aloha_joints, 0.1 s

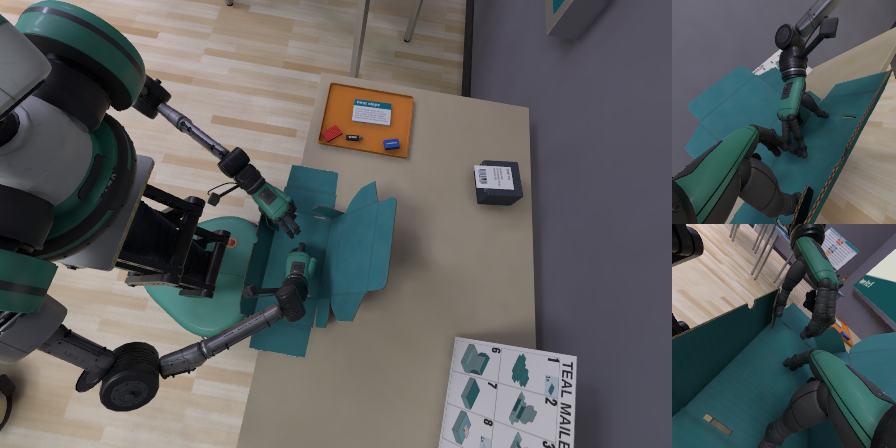R joints 39 26 -54 79 79 -64 -66, 446 -28 794, 2 5 -100, -8 100 5, 96, tips 15 -16 120, 24 104 125, 6 107 125, -10 40 66, -21 39 60. L joints -15 25 -21 124 16 -40 0, 388 77 843, 30 -18 -94, -81 47 -35, 62, tips 16 -9 124, 23 -86 125, 6 -86 126, -10 -40 66, -21 -39 60. Torso joints 318. Base. Camera 538 -208 1756, -1 33 -94, 98 17 5
[-0.267, 0.432, -0.360, 2.172, 0.271, -0.698, -0.002, 0.65, 0.016, -0.009, 0.124, 0.023, -0.086, 0.125, 0.006, -0.086, 0.126, -0.010, -0.040, 0.066, -0.021, -0.039, 0.060, 0.686, 0.457, -0.939, 1.377, 1.377, -1.120, -1.145, 1.00, 0.015, -0.016, 0.120, 0.024, 0.104, 0.125, 0.006, 0.107, 0.125, -0.010, 0.040, 0.066, -0.021, 0.039, 0.060, 0.318, 0.000, 0.000, 0.000]

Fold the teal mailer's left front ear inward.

[-0.176, 0.526, -0.341, 2.212, 0.439, -0.771, -0.012, 0.66, 0.016, -0.007, 0.124, 0.023, -0.085, 0.125, 0.006, -0.085, 0.125, -0.010, -0.040, 0.066, -0.021, -0.039, 0.060, 0.695, 0.443, -0.964, 1.346, 1.346, -1.130, -1.132, 1.00, 0.015, -0.016, 0.121, 0.024, 0.106, 0.124, 0.007, 0.101, 0.127, -0.010, 0.040, 0.067, -0.021, 0.039, 0.060, 0.317, 0.000, 0.000, 0.000]
